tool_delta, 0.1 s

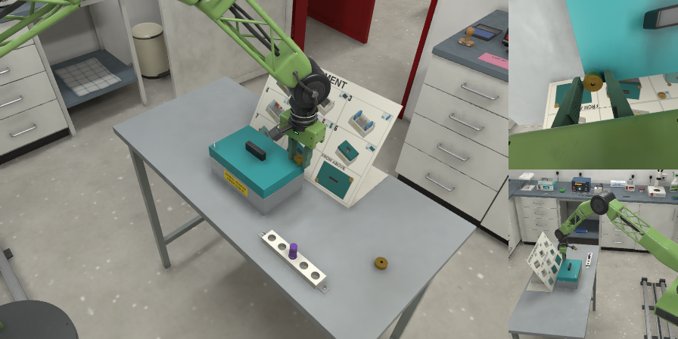R 114 711 788, 0 100 0, -72 0 69, 37. Base. Camera 818, -1 68 73, 100 1 0

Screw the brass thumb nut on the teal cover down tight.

R500500500500500501463 B500500500
